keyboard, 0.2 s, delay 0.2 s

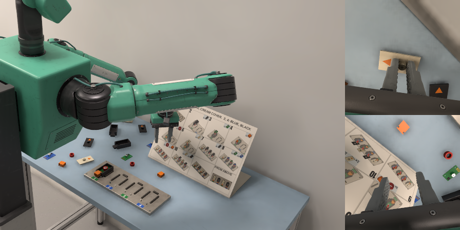R 40 991 1530, -1 100 1, -97 0 -24, 45. L -137 1104 1882, -1 100 0, 100 1 -7, 14. Base. Camera 1126, 4 49 87, 100 -8 0

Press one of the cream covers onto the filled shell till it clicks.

L> r13 s1 x14
